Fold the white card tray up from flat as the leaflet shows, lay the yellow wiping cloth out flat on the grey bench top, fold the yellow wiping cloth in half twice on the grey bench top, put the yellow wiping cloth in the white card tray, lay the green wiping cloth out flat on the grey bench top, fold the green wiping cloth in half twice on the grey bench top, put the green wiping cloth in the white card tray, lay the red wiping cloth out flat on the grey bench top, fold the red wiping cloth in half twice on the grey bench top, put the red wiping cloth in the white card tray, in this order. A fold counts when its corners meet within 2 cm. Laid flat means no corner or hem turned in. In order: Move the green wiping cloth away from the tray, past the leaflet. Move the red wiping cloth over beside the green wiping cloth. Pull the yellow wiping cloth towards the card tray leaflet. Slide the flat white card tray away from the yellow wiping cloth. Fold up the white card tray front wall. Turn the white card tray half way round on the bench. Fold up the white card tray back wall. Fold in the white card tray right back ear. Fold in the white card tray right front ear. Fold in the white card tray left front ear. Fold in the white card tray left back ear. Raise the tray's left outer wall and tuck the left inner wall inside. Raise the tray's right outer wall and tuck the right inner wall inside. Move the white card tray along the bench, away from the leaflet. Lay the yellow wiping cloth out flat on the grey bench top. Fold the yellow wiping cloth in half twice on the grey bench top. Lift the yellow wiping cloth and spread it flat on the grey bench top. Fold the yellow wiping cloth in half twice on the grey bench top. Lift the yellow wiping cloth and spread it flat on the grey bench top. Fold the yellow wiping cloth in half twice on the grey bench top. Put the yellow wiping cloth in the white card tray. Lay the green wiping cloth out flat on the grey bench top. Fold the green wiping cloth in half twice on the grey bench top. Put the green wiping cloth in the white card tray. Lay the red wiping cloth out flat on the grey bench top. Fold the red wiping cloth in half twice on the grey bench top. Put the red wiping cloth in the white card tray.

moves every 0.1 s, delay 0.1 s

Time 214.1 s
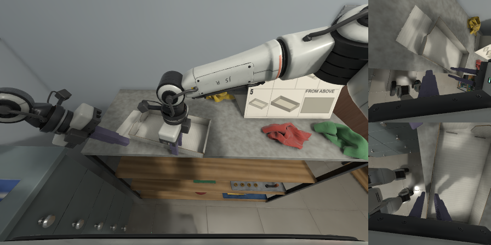C549 R495605308499600503529498596025e565515297 L449598309552582522577443528000e366535237 E500549

R500504500
hold
hold
R500500500500500500475
hold
hold
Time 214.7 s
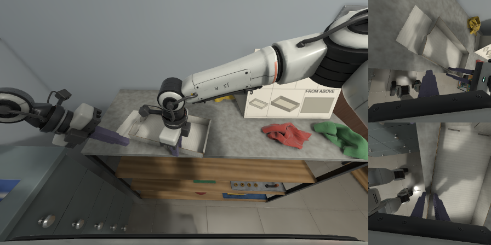C549 R495607308499600503529497596025e564516297 L449598309552582522577443528000e366535237 E500549

hold
hold
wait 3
R510499500500494500500
R520499500500489500500
R524499501500488500500
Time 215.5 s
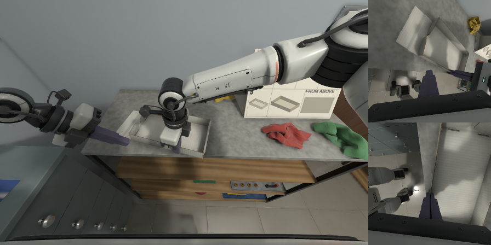C549 R497607308499600503526497597001e566516297 L449598309552582522577443528000e366535237 E500549

R524499501500488500500e521496497
R523499502500488500500
R523499502500488500500
R524500503499488499500
R524500504500488499500
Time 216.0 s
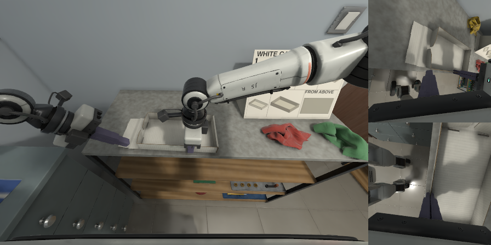C549 R508608309498600503505497600001e579515296 L449599309552582522577443528000e366535237 E500549

R524501503500488500500
R523501503500488500500
R522500504500488499500
R522499505500488499500
R521499505500488500500
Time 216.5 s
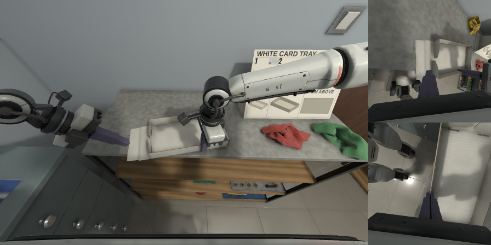C549 R522608311498600502480498598001e590516292 L449599309552582522577443528000e366535237 E500549

R520500505500489500500
R512501503
R504502501500498500500
R500504500
R500505500
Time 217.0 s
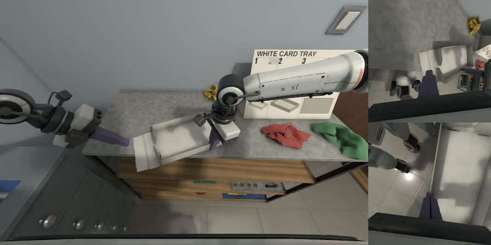C549 R529608313498600502465497594001e597517289 L449599309552582522577443528000e366535237 E500549

hold
hold
L498510485502500495500
L495520471503500491500
L494522468504499489500
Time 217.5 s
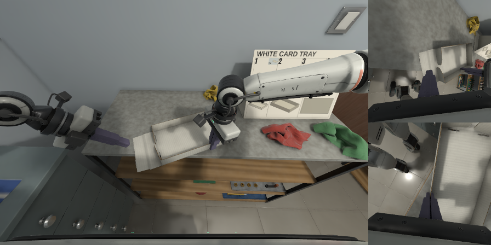C549 R529608313498600502465497594001e597517289 L448600307555581523576441527000e365535233 E500549

L497521474504500489500
L500520482504501489500e500500475
Re497499501 L501519489504500490500
L501521495502500494500
L501523500
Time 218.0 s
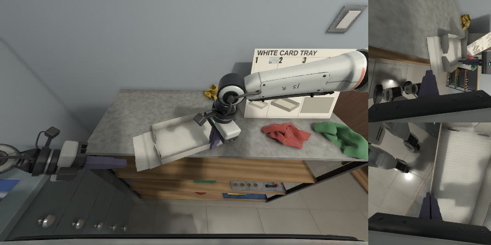C549 R529607313498600502465497594001e597516289 L448611295569566529562425522000e364534217 E500549

L504522502
L505520503
L506516503
L507511504
L511505505
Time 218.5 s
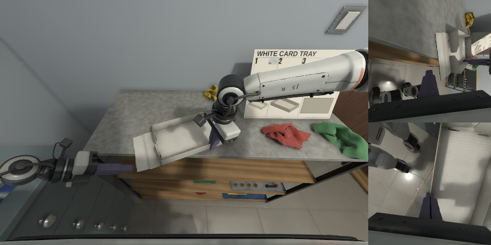C549 R529608313498600502465497594001e597516290 L450622295571565529561424522000e364537224 E500549

L514501506
L515498506
L513496506
L508492504
L503489502
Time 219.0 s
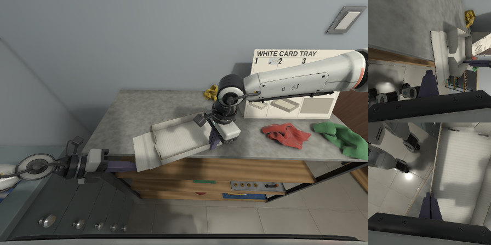C549 R529608313498600502465497594001e597516290 L457623298570565529561424522000e365539231 E500549

L501486501
L501484501
L501483501
L502484501
L502486500
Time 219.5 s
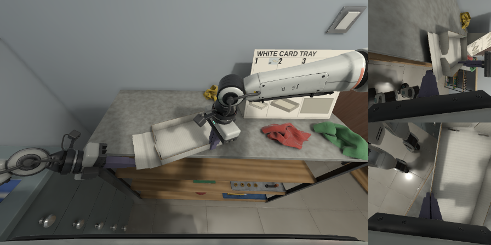C549 R529608313498600502465497594001e597516290 L458615299570565529561424522000e365537228 E500549

L502486501500500499514
L502487503500500499509
L502488506500500500518
R500505499 L502489508
L504490509500500500522
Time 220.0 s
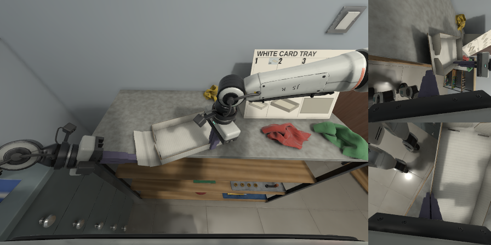C549 R529608313497600503465496594001e597516289 L459608300570565529561424522007e364536227 E500549

L504494509
L505496509500500499532
L506496510
L507495510
L508496510500499501500
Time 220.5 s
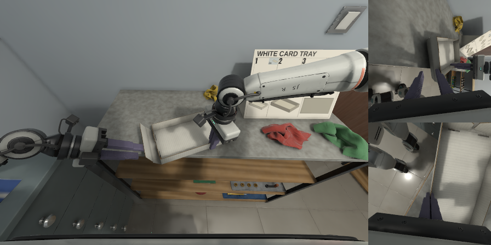C549 R529608313497600503465496594001e597516290 L462605304571564529561424522040e365537232 E500549

L511496509500499502500e503498518
L514495509499500502500
L515495509499500502500
L509498506
hold
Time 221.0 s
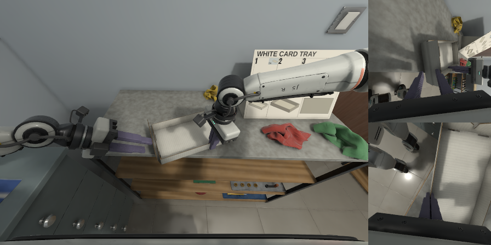C549 R529608313497600503465496594001e597516290 L468602309569567528563426523040e367537241 E500549

hold
hold
L504501502500500502500
L508502503499501504500
L509502503498501505500
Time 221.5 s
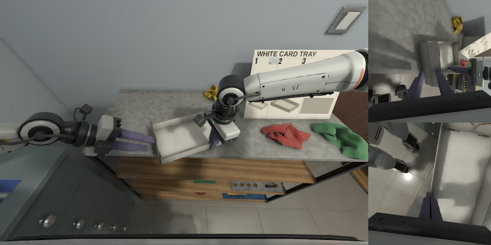C549 R529608313497600503465496594001e597516290 L469602310568568529564426523040e368537243 E500549

L507502503498501505500
L505502503497501507500e507494520
L504503502496500509500
L504503502496500511500
L503504502496500511500
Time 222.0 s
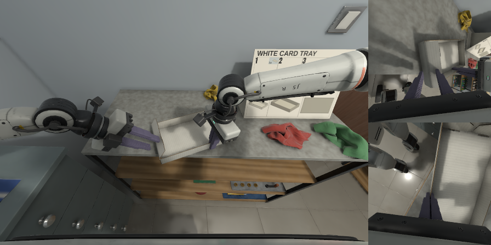C549 R529608313497600503465496594001e597516289 L472602311558578524574438526040e371534254 E500549

L502504502496500511500
L501504501496500512500
L501504501495500513500
L500503500495500513500
L498502500496500510500e516488518
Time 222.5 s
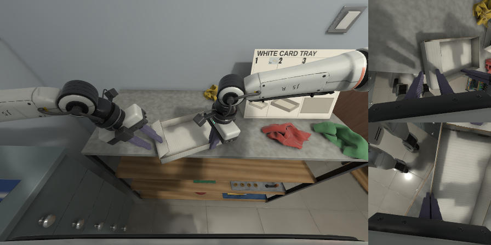C549 R529608313497600503465496594001e597516290 L472603311541590517585456530040e380529268 E500549

L497502499497500507500
L496501499498500506500
L495501498498500505500
L497501499499500503500
hold
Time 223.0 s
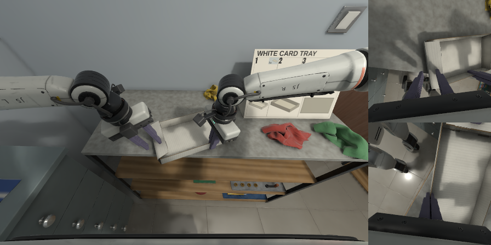C549 R529608313497600503465496594001e597516290 L470603311528595513590470532040e385525274 E500549

hold
hold
L501502501499500503500
L503503501498500505496
L504503501497500506500
L503504501497500505500
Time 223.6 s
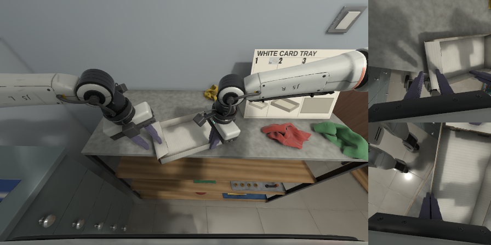C549 R529608313497600503465496594001e597516290 L470603311523597512591474533040e388524277 E500549

L501504500498501504500
L500504500499500504500
L501504500499500504500
L502504500499500503500
L502505500499500503500
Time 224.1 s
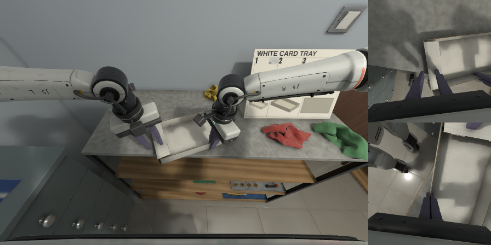C549 R529608313497600503465496594001e597516289 L471604311515599508593483533036e394522281 E500549

L501506500498500502496
L501507500498501502500
L501508500499501502500
L501509500499500503506
L501508500498500504490
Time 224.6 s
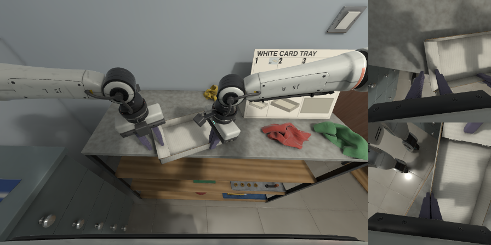C549 R529608313497600503466496594001e597516290 L471606311511599507594488533036e397522284 E500549

L500508500498500505495
L498507499498500505500
L498507499498500504500
L499506499498500504496
L499506499498500504500
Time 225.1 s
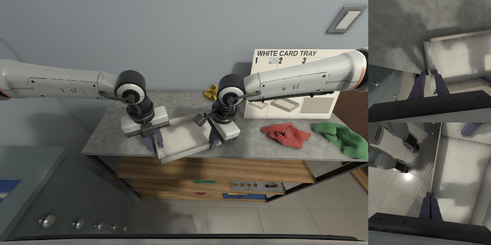C549 R529608313497600503465496594001e597516290 L471609311504600504594495534027e402522287 E500549

L499505499499500503500
L499504499499500502500
hold
hold
hold
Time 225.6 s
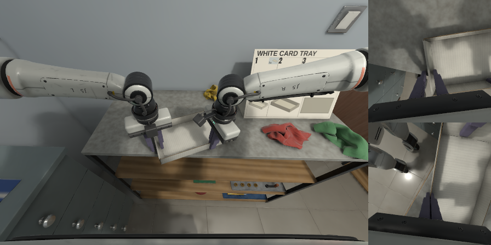C549 R529608313497600503465496594001e597516290 L471610311499600502594500534024e405522289 E500549

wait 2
L499505499499500502500
L500507500498500504507
L499508500498500505500
L499507500498500505500
L498506500498500505500
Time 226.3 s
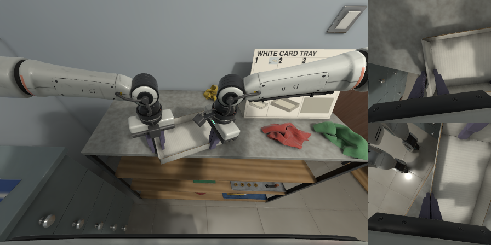C549 R529608313497600503465496594001e596516290 L471611311494600500594505534032e408523291 E500549

L499503500498501504500
L498502499499500503500
L497501499499500501494
L496501498
L494500498
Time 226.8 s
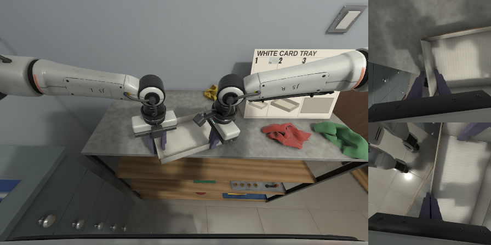C549 R529608313497600503465496594001e596516290 L471612311490599498594510533033e412523292 E500549

L494500498500500501500
L494500499500500501488
L493499500
L493499500
L494499500
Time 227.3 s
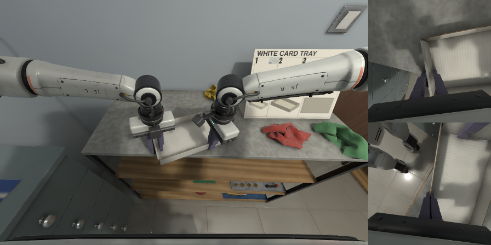C549 R528608313497600503465496594001e596516290 L470612310491600499594509533024e410523291 E500549

L494499500
hold
hold
L496499501
hold
